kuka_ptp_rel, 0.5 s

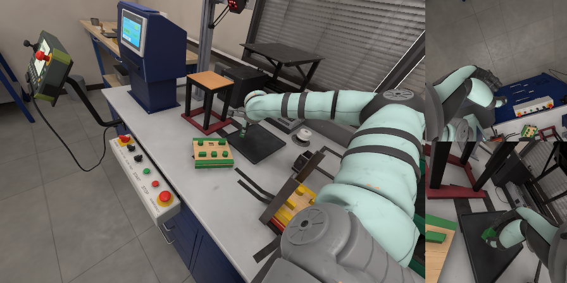R joints 37 111 -45 106 84 -71 110, 448 -580 92, 0 -1 -100, 49 -87 0, 14, tips 13 25 104, 20 52 105, 5 52 105. L joints 30 135 -20 69 -65 126 -121, 399 480 420, 43 -81 -41, 20 -36 91, 21, tips 13 -23 104, 21 -56 105, 6 -56 105. Torso joints 174. Base. Head -43 32. Camera 170 -61 499, 49 -58 -65, -67 -73 15

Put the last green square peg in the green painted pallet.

R: PTP_REL {A1 9.62, A2 -11.90, A3 -0.09, A4 5.50, A5 -5.63, A6 -4.08, A7 -10.08}
R: GRIP(0.0)
L: PTP_REL {A1 0.21, A2 0.04, A3 -0.18, A4 0.10, A5 0.01, A6 -0.02, A7 0.01}
L: GRIP(20.6)
